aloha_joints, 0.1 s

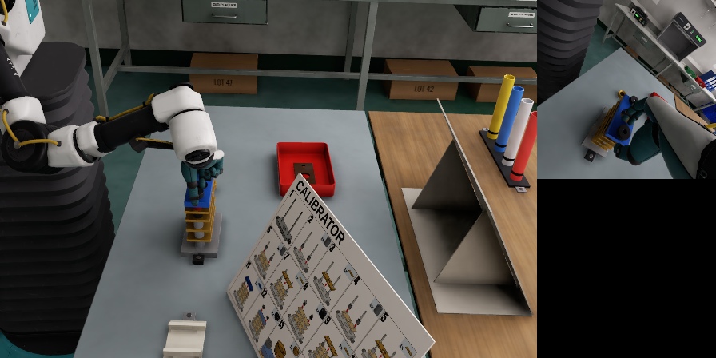R joints 29 43 85 81 -109 -74, 445 -392 967, 0 0 -100, 9 100 0, 42, tips 15 19 124, 24 75 126, 6 76 125, -10 40 66, -21 39 59. Torso joints 400. Base. Camera 498 -1347 1683, 8 81 -58, 100 -8 3
[0.506, 0.751, 1.485, 1.412, -1.897, -1.286, 0.44, 0.015, 0.019, 0.124, 0.024, 0.075, 0.126, 0.006, 0.076, 0.125, -0.010, 0.040, 0.066, -0.021, 0.039, 0.059, 0.400, 0.000, 0.000, 0.000]

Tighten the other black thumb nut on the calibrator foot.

[0.505, 0.752, 1.486, 1.412, -1.896, -1.284, 0.34, 0.015, 0.024, 0.124, 0.024, 0.070, 0.126, 0.006, 0.071, 0.125, -0.010, 0.040, 0.066, -0.021, 0.039, 0.059, 0.400, 0.000, 0.000, 0.000]
